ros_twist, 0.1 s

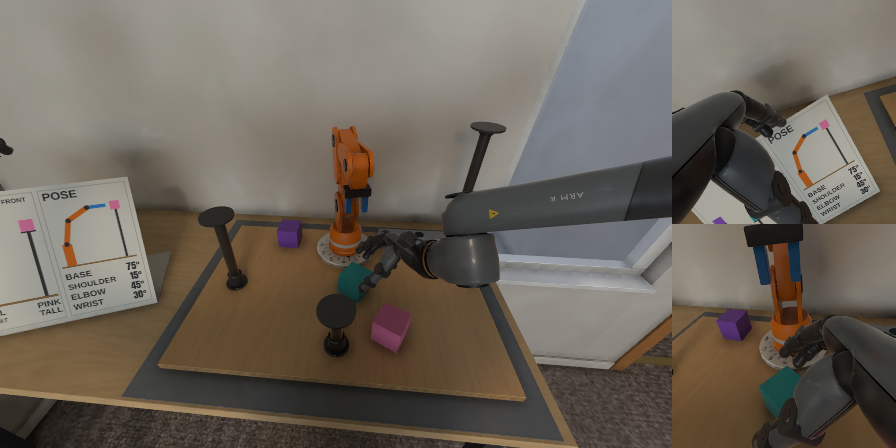R 544 -54 120, 5 67 -74, 100 -8 0, 82, tips 17 -3 124, 28 96 125, 6 96 125, -13 40 67. L 505 542 364, 4 -17 -99, -96 -26 0, 96, tips 17 13 122, 29 -106 123, 6 -107 125, -13 -40 67. Base. Head 1 36. Camera 137 1 529, 81 1 -59, 1 -100 0

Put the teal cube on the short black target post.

right_twist: {linear: {x: 0.047, y: 0.003, z: -0.020}, angular: {x: -0.38, y: 0.08, z: -0.57}}
right_gripper: {position: 0.082}
right_thumb: {thumb_x: 0.000, thumb_y: 0.000, thumb_z: 0.000}
right_index: {index_x: 0.000, index_y: 0.000, index_z: 0.000}
right_middle: {middle_x: 0.000, middle_y: 0.000, middle_z: 0.000}
right_ring: {ring_x: 0.000, ring_y: 0.000, ring_z: 0.000}
left_twist: {linear: {x: 0.000, y: 0.000, z: 0.000}, angular: {x: 0.00, y: 0.00, z: 0.00}}
left_gripper: {position: 0.096}
left_thumb: {thumb_x: 0.000, thumb_y: 0.000, thumb_z: 0.000}
left_index: {index_x: 0.000, index_y: 0.000, index_z: 0.000}
left_middle: {middle_x: 0.000, middle_y: 0.000, middle_z: 0.000}
left_ring: {ring_x: 0.000, ring_y: 0.000, ring_z: 0.000}
cmd_vel: {linear: {x: 0.000, y: 0.000}, angular: {z: 0.00}}
head: {pan: 0.00, tilt: 0.00}
